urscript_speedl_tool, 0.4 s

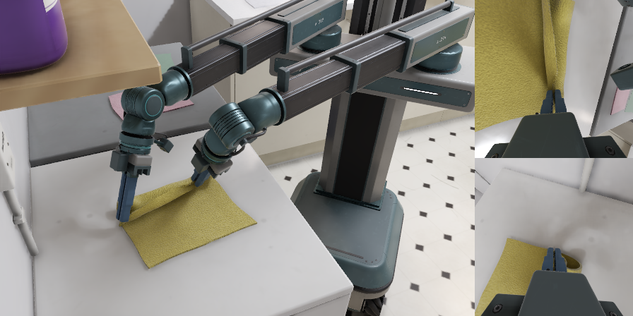R -236 643 647, -21 87 -45, -69 19 70, 2. L -89 641 759, -33 86 38, -57 -51 65, 4. Camera 675, 0 61 80, 100 0 0

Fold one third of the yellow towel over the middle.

speedl(in_tool([-0.006, -0.004, 0.001, -0.01, -0.03, 0.01]), a=5) # right
rq_move(245) # right
speedl(in_tool([0.004, -0.002, -0.001, 0.00, 0.02, -0.03]), a=5) # left
rq_move(247) # left
